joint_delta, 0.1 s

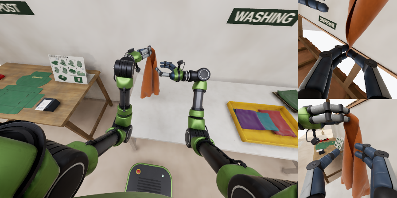R joints -1 31 98 96 -97 40, 649 17 489, 50 87 0, 87 -50 0, 35, tips 0 -27 145, 12 26 147, -12 25 146. L joints -8 29 127 -12 -75 -73, 692 95 570, 82 -57 0, 55 79 -26, 0, tips 0 7 146, 12 -4 148, -12 -4 148. Torso joints 642. Base. Head 8 52. Camera 110 10 861, 61 9 -79, 14 -99 0

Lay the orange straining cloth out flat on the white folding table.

R497502500499502502496t500504499i500497499m500497499 Lt500491496i500508496m500508496 B500500500
